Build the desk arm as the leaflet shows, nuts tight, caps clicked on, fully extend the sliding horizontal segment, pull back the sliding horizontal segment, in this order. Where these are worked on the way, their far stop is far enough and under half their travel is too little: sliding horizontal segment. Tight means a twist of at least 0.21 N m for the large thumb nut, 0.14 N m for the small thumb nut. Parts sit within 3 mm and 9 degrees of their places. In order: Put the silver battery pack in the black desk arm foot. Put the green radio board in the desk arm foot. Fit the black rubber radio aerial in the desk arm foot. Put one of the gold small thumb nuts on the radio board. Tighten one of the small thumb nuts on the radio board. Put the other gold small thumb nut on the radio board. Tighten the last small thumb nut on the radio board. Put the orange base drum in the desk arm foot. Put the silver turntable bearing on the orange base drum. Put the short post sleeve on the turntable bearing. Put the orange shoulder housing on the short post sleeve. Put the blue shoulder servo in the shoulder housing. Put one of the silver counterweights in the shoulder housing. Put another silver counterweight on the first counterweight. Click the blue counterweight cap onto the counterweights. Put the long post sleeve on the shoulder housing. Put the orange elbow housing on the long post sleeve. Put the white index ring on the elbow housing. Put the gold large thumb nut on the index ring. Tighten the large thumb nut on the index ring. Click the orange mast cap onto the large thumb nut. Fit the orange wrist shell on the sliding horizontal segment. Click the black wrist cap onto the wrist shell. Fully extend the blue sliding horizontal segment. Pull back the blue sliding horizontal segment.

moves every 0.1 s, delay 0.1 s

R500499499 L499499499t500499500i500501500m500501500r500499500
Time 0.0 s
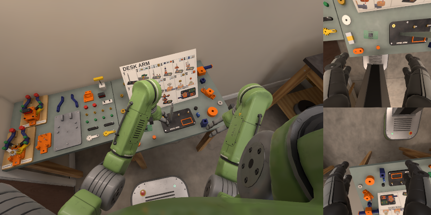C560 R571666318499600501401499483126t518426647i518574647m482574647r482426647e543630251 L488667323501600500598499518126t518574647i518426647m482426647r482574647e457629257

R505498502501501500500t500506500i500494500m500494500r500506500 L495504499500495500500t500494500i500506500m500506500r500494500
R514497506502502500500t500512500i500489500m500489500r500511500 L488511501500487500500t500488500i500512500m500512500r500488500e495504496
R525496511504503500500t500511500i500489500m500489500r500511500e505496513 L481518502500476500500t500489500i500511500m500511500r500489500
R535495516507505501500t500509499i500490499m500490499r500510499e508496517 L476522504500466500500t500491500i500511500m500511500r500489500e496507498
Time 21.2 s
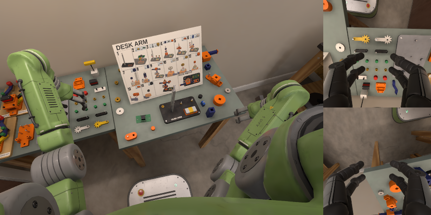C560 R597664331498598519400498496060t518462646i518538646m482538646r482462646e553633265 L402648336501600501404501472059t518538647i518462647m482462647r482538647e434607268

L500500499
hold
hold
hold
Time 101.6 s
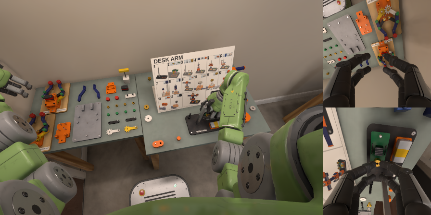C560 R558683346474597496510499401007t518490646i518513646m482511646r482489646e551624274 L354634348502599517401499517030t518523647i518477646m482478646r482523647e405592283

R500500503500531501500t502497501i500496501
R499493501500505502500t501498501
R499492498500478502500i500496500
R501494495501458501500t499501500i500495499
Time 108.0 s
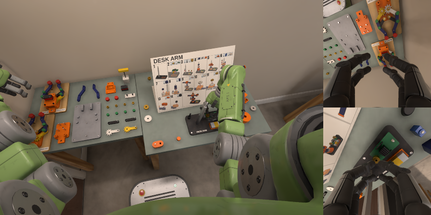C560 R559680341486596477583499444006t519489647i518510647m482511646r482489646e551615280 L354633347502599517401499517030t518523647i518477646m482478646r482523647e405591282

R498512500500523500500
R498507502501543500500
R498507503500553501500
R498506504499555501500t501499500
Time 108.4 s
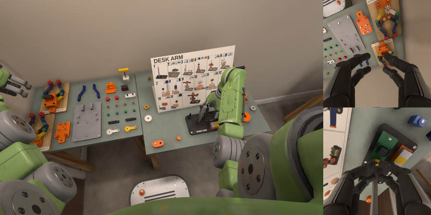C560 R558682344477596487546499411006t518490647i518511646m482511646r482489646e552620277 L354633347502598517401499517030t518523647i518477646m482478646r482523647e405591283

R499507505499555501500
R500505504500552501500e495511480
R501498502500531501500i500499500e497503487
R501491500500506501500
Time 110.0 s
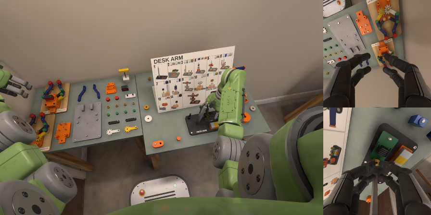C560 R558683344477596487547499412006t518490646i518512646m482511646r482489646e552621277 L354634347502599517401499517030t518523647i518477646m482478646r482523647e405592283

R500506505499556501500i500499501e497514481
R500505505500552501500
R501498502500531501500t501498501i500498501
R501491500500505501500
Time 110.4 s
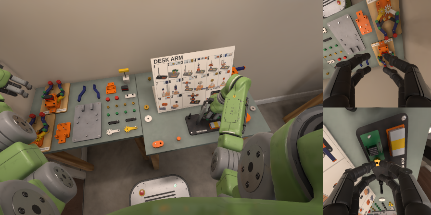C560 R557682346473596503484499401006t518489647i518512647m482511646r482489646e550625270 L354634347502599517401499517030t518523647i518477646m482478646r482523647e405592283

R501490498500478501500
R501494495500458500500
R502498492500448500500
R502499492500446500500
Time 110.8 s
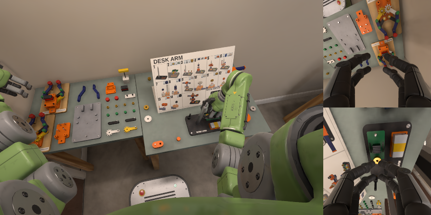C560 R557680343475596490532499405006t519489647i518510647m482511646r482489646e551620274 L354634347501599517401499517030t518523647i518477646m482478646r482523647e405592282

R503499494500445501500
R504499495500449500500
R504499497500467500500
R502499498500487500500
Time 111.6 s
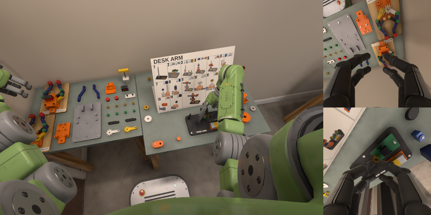C560 R559680341486596476584499446006t519489647i518510647m482511646r482489646e551614279 L354634347502599517401499517030t518523647i518477646m482478646r482523647e405592282

R501508500500503500500
R500515501500508500500
R499513502500525500500
R497506503500543500500
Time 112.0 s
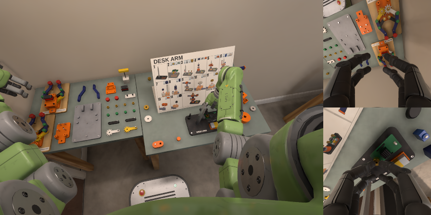C560 R559683342483596479575499434006t518489646i518511647m482511646r482489646e552617280 L354634347502599517401499517030t518523647i518477646m482478646r482523647e405592282

R497506504500553500500
R497506505500554501500i500499500
R498506505500555501500e497515481
R499505505500551502500
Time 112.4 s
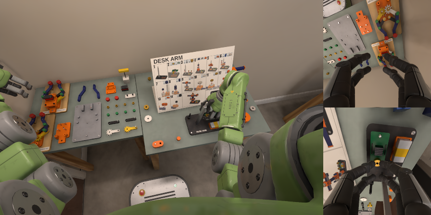C560 R557683345474597496510499400008t519489647i518513646m482511646r482489646e551623273 L354634347502599517401499517030t518523647i518477646m482478646r482523647e405592283

R499498502500530502500
R499491500500505501500i500496500
R500491498500477501500
R502495495500457501500i500499500
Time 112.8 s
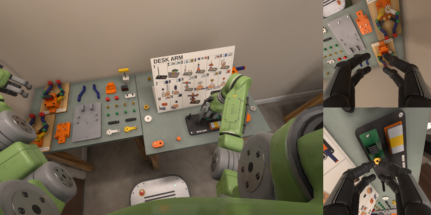C560 R557680345473596499496498400006t519489647i518510646m482511646r482489646e550623271 L354634347502599517401499517030t518523647i518477646m482478646r482523647e405591282

R503498493500448500500
R503498493500446500500i500501500
R503499493500445500500t500501500
R504501494500449501500
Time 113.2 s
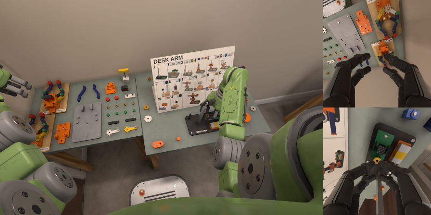C560 R558680342481596481566498425006t519489647i518511646m482511646r482489646e551616278 L354633347501599517401499517030t518523647i518477646m482478646r482523647e405592282

R503507497500470500500
R501514499500496500500
R499512501500523500500
R498507502500543500500t500498500
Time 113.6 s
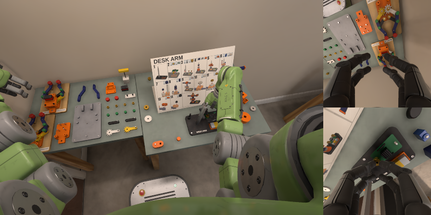C560 R558683342484596478575498434006t518491646i518512646m482511646r482489646e552617280 L354634347502599517401499517030t518523647i518477646m482478646r482523647e405592282

R498507503500553500500
R499506504500555501500i500498500
R500506505500555501500t501498501i500498501e497515480
R500504505500552501500
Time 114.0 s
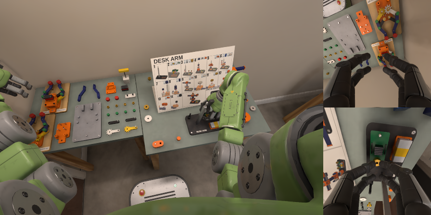C560 R557683345474596496511499401007t518490646i518513646m482511646r482489646e551623273 L354634347502599517401499517030t518523647i518477646m482478646r482523647e405592283

R499497503500531501500i500497501
R499490500500506502500
R500490498500478501500i500497500
R501495495500458500500
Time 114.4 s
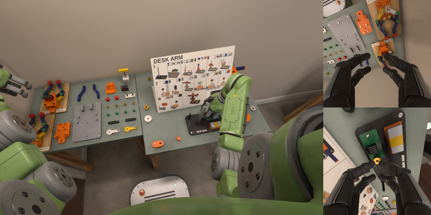C560 R557680345473596499496498400006t519488647i518510647m482511646r482489646e550623271 L354633347502599517401499517030t518523647i518477646m482478646r482523647e405591282

R502498493500447500500t500501500i500501500
R503499493500445501500
R504499494500446501500
R504501495500450500500
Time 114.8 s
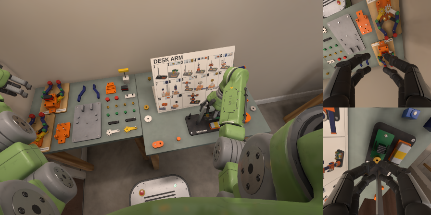C560 R558680342480596481565498424006t519489647i518511647m482511646r482489646e551616278 L354633347501599517401499517030t518523647i518477646m482478646r482523647e405592282

R503507497500469500500
R501514499500495500500
R499512501500523500500
R498507503500543500500t500499500i500499500
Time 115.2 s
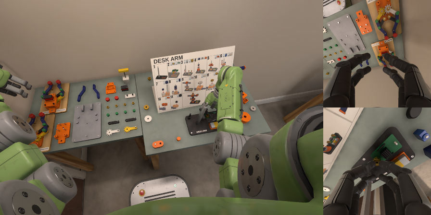C560 R558682342484596478575498434006t518490646i518512646m482511646r482489646e552616280 L354633347502599517401499517030t518523647i518477646m482478646r482523647e405592282

R497507503500553501500
R498507504500555501500i500498500
R498507504500555501500e496515479
R499505504500552501500t500499501
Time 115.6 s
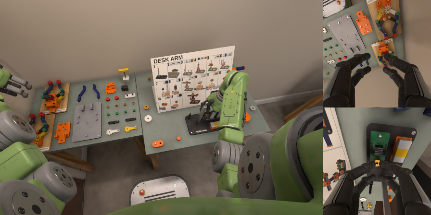C560 R557683345474597496510499401007t518490646i518513646m482511646r482489646e551623273 L354633347502599517401499517030t518523647i518477646m482478646r482523647e405592283

R499498502500531502500i500497501
R499491500500506502500i500497501
R500490498500478501500
R501494495500458500500
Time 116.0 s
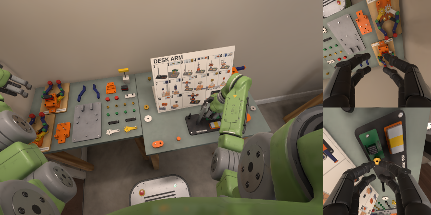C560 R557680345473596499496498400006t518489647i518510647m482511646r482489646e550623271 L354633347502599517401499517030t518523647i518477646m482478646r482523647e405591282

R502498493500448500500i500501500
R502499493500445501500
R504499494500445501500
R505501496500450500500
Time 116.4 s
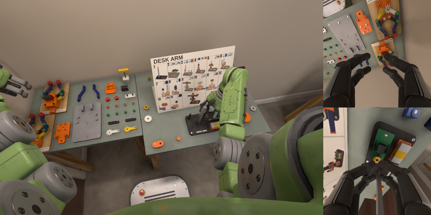C560 R558680342480596481566498424006t518489647i518511647m482511646r482489646e551616278 L354633347501599517401499517030t518523647i518477646m482478646r482523647e405592282

R503508498500470500500
R501515499500495500500
R499512501500523500500
R498507502501543500500
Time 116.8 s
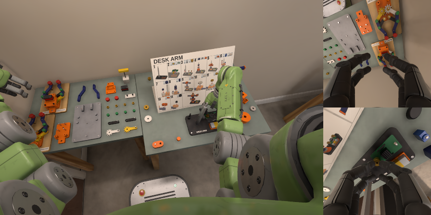C560 R558683343484596478575498434007t518489647i518512646m482511646r482489646e552616280 L354633347502599517401499517030t518523647i518477646m482478646r482523647e405592282

R497507503500553501500
R498507504500555501500i500498500
R499507505500556501500e497515480
R499505504500552502500i500497501
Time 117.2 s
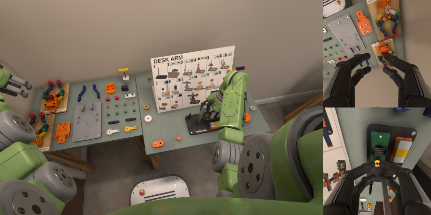C560 R557683345475597496510498401008t518489647i518513646m482511646r482489646e551623274 L354633347502599517401499517030t518523647i518477646m482478646r482523647e405592283

R500498503500531502500
R500492500500506502500i500496501
R500492498500478501500
R501494495500458501500
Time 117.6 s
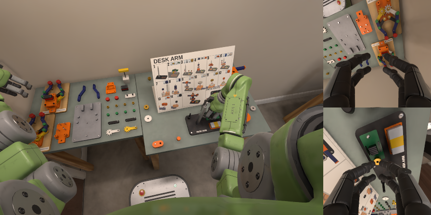C560 R557681345473596499496498400006t518489647i518510647m482511646r482489646e550623271 L354633347502599517401499517030t518523647i518477646m482478646r482523647e405591282

R501497493500448501500i500500499
R502498492501445500500
R503499493501445500500
R504499495500449500500i500501500
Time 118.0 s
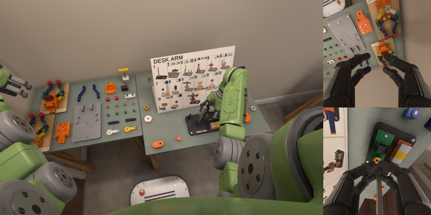C560 R558680342481596481566499425005t518489647i518510646m482511646r482489646e551616278 L354633347501599517401499517030t518523647i518477646m482478646r482523647e405592282

R503499497499467500500
hold
R501500498500498500500
hold
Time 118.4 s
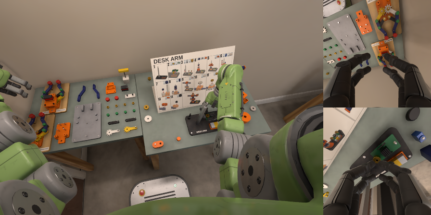C560 R559680341487596476585498447006t518489647i518511646m482511646r482489646e551613280 L354633347502599517401499517030t518523647i518477646m482478646r482523647e405592282

hold
hold
R500509500501503501500
R499516502501509501500
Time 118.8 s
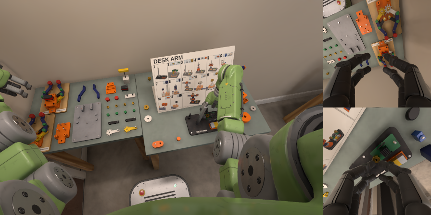C560 R559681341486596476584498446006t518489647i518511646m482511646r482489646e551614280 L354633347502599517401499517030t518523647i518477646m482478646r482523647e405592282

R497514503500526501500
R497508503500543500500
R497508503500552501500i500498501
R497508504500554501500
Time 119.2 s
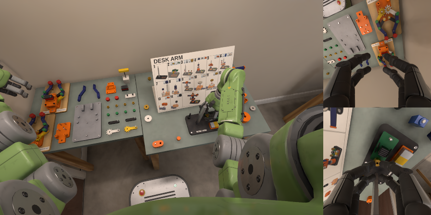C560 R557683344477597487546499411007t518490646i518513646m482511646r482489646e551620277 L354633347502598517401499517030t518523647i518477646m482478646r482523647e405592283

R498508504500555501500t501499500i500497501e496514479
R499506504500551502500
R499499502500531502500i500496501
R498492500500505502500
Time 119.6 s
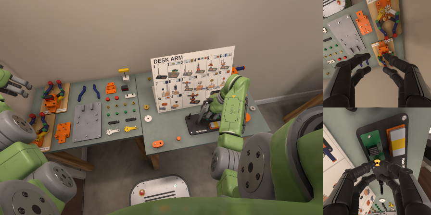C560 R557683346474597503484499401007t519489646i518512646m482511646r482489646e550624270 L354634347502599517401499517030t518523647i518477646m482478646r482523647e405592283

R499492499500477501500i500497501
R501495496500457501500
R502499493500448501500i500500499
R503499493500445501500i500501499
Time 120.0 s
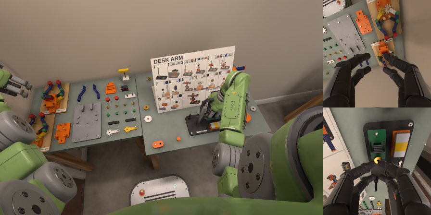C560 R557681344475596490532499405004t519489646i518509647m482511646r482489646e551620274 L354634347501599517401499517030t518523647i518477646m482478646r482523647e405592282

R505499494500445500500
R505500496500449500500
R503507498500470500500i500501500
R501513500500496500500
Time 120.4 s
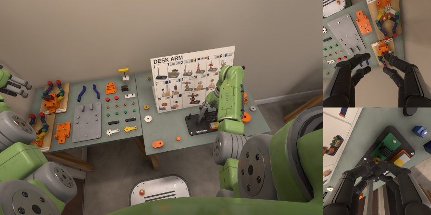C560 R558682342486596477583499444005t519489646i518510646m482511646r482489646e551615280 L354634347502599517401499517030t518523647i518477646m482478646r482523647e405592282

R499512501501523500500
R497509501500543501500
R497508502500553501500i500505504
R497507504499555501500i500507505
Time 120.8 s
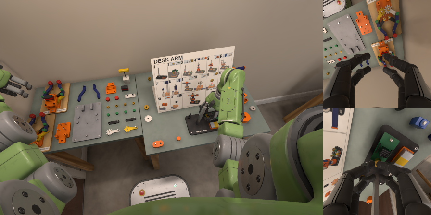C560 R557683345477597487547499412001t519489646i518505642m482511646r482489646e551620277 L354634347502599517401499517030t518523647i518477646m482478646r482523647e405592283

R498507504499555502500i500509506
R499506503499552502500i500510507
R498499500500532502500i500512507e497505486 Le500501500
R498492497500506502500i500515508
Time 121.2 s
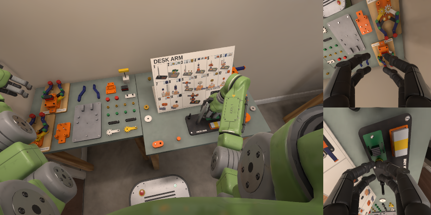C560 R557683347474597504484499401000t519489646i518504644m482511646r482489646e550625270 L354634347502599517401499517030t518523647i518477646m482478646r482523647e405592282

R499492495500478501500i500516507
R501496494499458501500
R502498494500448501500i500497498
R503499494500446501500i500493496
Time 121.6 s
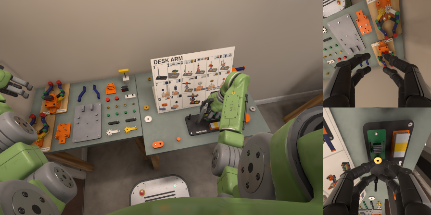C560 R557682344474596490532499405013t519489646i518518650m482511646r482489646e551621275 L354635347502599517401499517030t518523647i518477646m482478646r482523647e405593282

R504499494500445500500i500493497
R504500495500449500500
R503507497500470500500
R501514498500495500500
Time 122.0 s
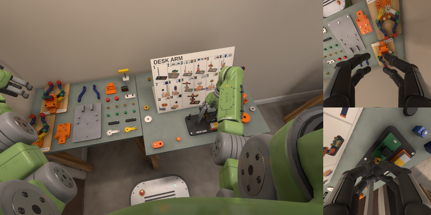C560 R558683342485596477583499444007t519489646i518511647m482511646r482489646e551616280 L354635347502599517401499517030t518523647i518477646m482478646r482523647e405593282

R499511501500523500500
R497510501500543501500
R496509502500553501500i500504503
R496508503499555501500e498517481
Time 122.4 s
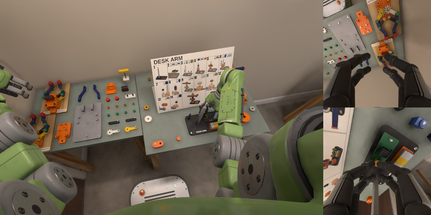C560 R558684344478597488547499412002t519489646i518506643m482511646r482489646e551621277 L354635347502599517401499517030t518523647i518477646m482478646r482523647e405593283

R497508503499555502500i500507505e497514480
R498506503500552502500i500509506
R498498501500531502500i500511507
R498491498499506502500i500514508
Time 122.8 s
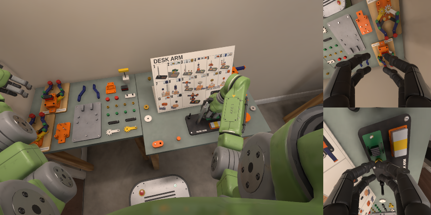C560 R557682346475597504485500401000t519489646i518505644m482511646r482489646e550624270 L354633347502599517401499517030t518523647i518477646m482478646r482523647e405592283

R499492496499478502500i500514506
R501496494500458501500
R502498494500448501500i500497498
R503499494500446501500i500494497
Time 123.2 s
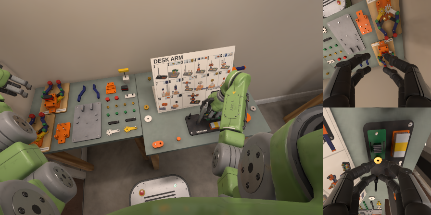C560 R557680344475596490532499405012t519489646i518517649m482511646r482489646e551619274 L354633347502599517401499517030t518523647i518477646m482478646r482523647e405592282

R504499495500445501500
R504501495500449500500
R502507496500470500500
R501513497500495500500
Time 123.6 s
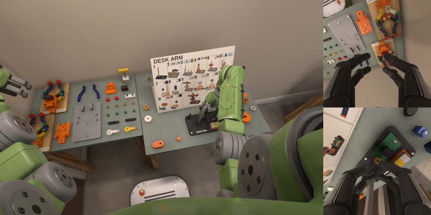C560 R558681342485596477583499444007t519489646i518512647m482511646r482489646e551614280 L354633347502599517401499517030t518523647i518477646m482478646r482523647e405592282

R499511500500523500500
R497509502500543500500
R496508503500553501500
R497508503500555502500i500503503e498516481
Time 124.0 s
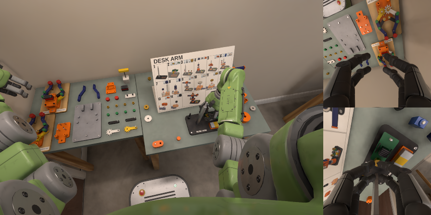C560 R557683344478597487547499412003t519489646i518508644m482511646r482489646e551620277 L354633347502599517401499517030t518523647i518477646m482478646r482523647e405592283

R497507503499555502500i500505504e499509489 Le501496500
R498506503499552502500i500507505
R498499501500532502500i500509506e497511487
R498492498500506502500i500511507
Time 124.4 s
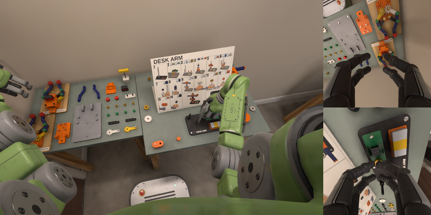C560 R557683346474597503484499401001t519489646i518505644m482511646r482489646e550623270 L354634347502599517401499517030t518523647i518477646m482478646r482523647e405591282

R499492496500480502500i500512506
R500495495500462501500i500506502
R502499494500454501500i500498498
R503499495500451500500i500496497
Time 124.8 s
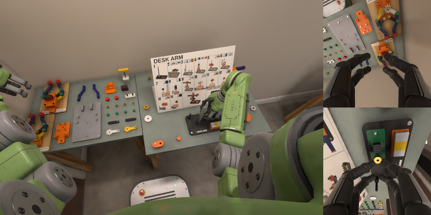C560 R557680344474596492527499404010t519489646i518515649m482511646r482489646e551619274 L354633347502599517401499517030t518523647i518477646m482478646r482523647e405591282

R504499494500451500500i500496498
R504499495500454500500
R503499496500470501500
R501500498
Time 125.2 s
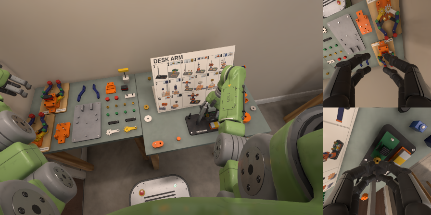C560 R558680342483596478577499436007t519489646i518511647m482511646r482489646e551614279 L354633347502599517401499517030t518523647i518477646m482478646r482523647e405591282

R501500499500498500500
hold
hold
hold
R501499498t500494500i500506500m500506500r500494500
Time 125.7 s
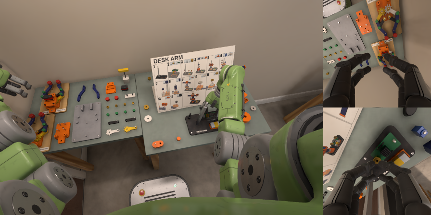C560 R558680342483596478578499437006t519489646i518511647m482511646r482489646e551614279 L354633347502599517401499517030t518523647i518477646m482478646r482523647e405591282

R501500498500501499500t500491500i500509500m500509500r500491500
R501502498
R501505499
R501507499
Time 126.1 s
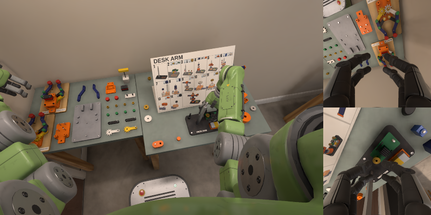C560 R558681341484596478577498437023t519480646i518519647m482519646r482481646e551614279 L354633347502599517401499517030t518523647i518477646m482478646r482523647e405591282

R501507499
R501506499
R501505499
hold
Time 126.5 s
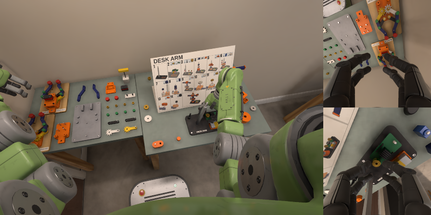C560 R558684341484596478577498437024t519480646i518520647m482520646r482480646e551616279 L354633347502599517401499517030t518523647i518477646m482478646r482523647e405591282

R500501499
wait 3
R500500499t500505500i500495500m500496500r500504500
R500501498
R500501499500501500500t500505500i500495500m500496500r500504500
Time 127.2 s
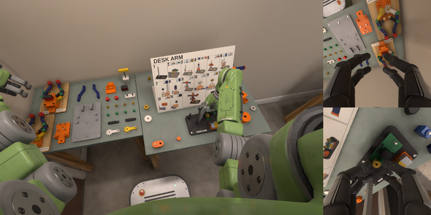C560 R558684341484596478577498437020t519482647i518518647m482518646r482482646e551616279 L354633347502599517401499517030t518523647i518477646m482478646r482523647e405591282

R500500499t500499500i500499500m500496500r500504500
Rm500496500r500504500
R500500498500501501500m500496500r500504500
R500500499500502501500m500496500r500505500
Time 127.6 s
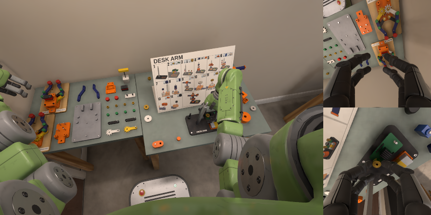C560 R558684341484596478577498436020t519482647i518517647m482514646r482486646e551616279 L354633347502599517401499517030t518523647i518477646m482478646r482523647e405591282

R500500499500503500500m500496500r500505500
R500500500500503500500m500495500r500505500
R500500500500505500500m500495500r500505500
R500499500500509500500m500495500r500505500
